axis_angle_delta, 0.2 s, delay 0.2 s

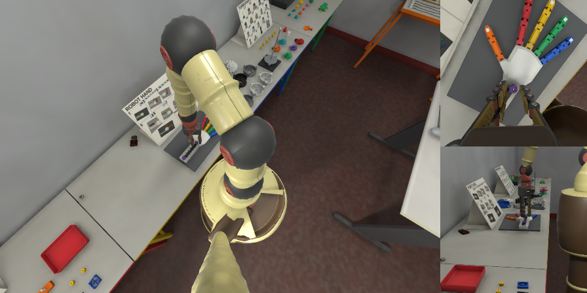R 400 -99 72, -2 0 -100, -77 -63 1, 30. Camera 14 144 971, 26 -31 -91, -77 -64 0

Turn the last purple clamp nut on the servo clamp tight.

position: 0.0 0.0 0.0; rotation: 0.00 0.01 1.00 11.1
